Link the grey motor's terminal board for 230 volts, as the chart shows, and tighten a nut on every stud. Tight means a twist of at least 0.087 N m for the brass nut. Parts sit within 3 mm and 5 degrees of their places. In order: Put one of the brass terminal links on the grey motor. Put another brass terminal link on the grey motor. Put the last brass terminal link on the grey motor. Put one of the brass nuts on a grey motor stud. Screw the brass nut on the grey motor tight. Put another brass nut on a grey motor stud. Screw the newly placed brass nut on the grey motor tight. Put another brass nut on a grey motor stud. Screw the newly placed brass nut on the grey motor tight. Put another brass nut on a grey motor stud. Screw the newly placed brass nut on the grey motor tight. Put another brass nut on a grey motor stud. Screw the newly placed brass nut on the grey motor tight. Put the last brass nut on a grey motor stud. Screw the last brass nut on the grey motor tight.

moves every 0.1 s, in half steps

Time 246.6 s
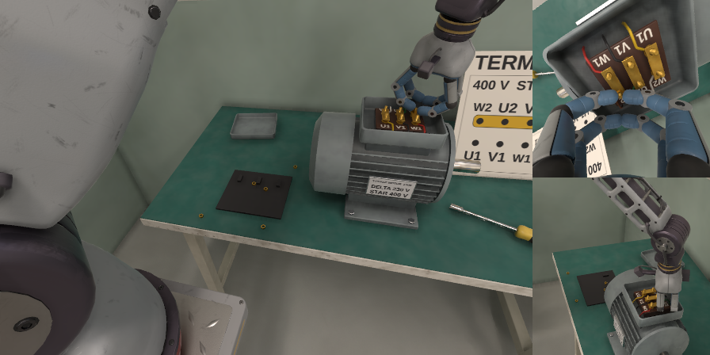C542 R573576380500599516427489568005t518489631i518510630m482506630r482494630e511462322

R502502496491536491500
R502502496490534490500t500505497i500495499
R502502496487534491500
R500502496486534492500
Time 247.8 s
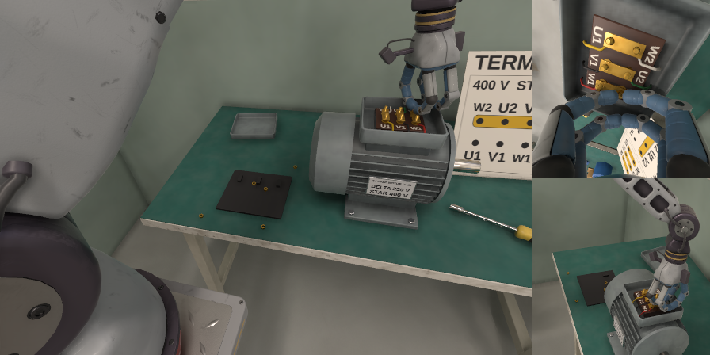C542 R574576377513598485497516599005t518489631i518510631m482506630r482494630e508466330

R499504493498538499500
R499504493500538500500
R499502493500536500500
R498504495498536499500
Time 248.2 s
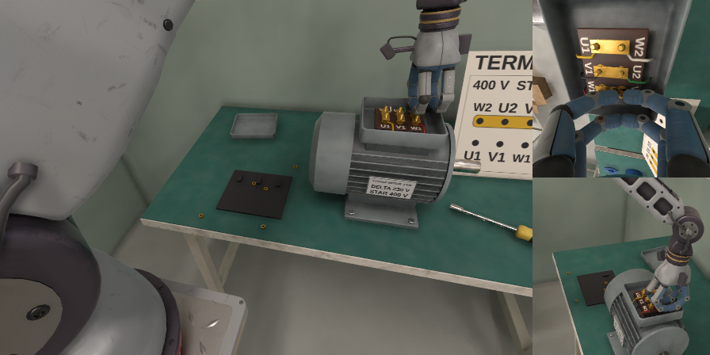C542 R574576376508598481524516596005t518490631i518510631m482506630r482494630e510467331

R498504495498536499500
R498504492500536500500
R498502492500536500500
R497502494500536500500
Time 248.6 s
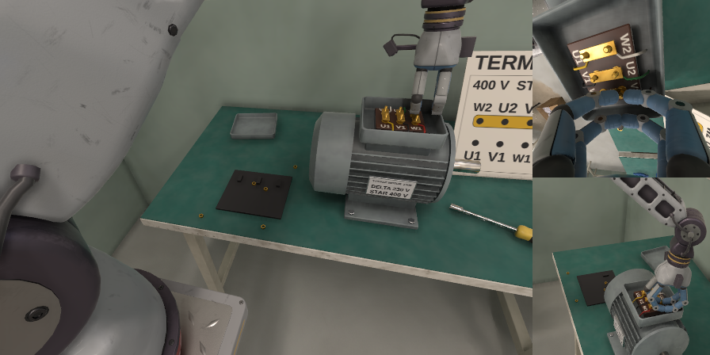C542 R574576374503598479549517586005t518490631i518511631m482506630r482494630e511469331

R497502494500538500500
R497502494500538500500
R496502495498536499500
R496504495498536499500
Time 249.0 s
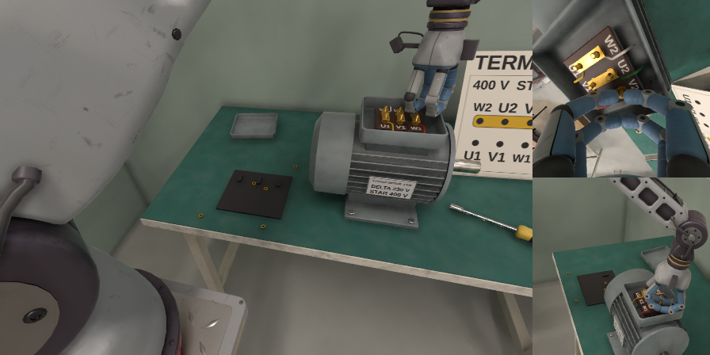C542 R573576373497598479571516569005t518490631i518511631m482506630r482494630e513470330

R496504495500536500500
R497502494500536500500
R496502495500534500500
R496502495500528500500
